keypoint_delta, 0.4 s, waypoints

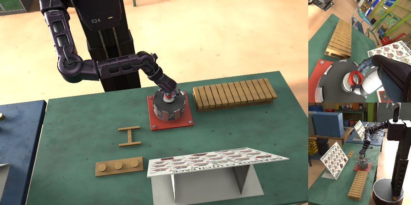R 18 770 594, 0 100 1, 92 0 -40, 34, tips 12 15 105, 20 62 105, 5 62 106, -9 36 47, -18 35 43. Base. Camera 912, -5 81 58, 100 6 0

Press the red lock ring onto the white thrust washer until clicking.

R500502499514501495488501507t503530490i498482495m500484494r501499500l501499501 B500500500
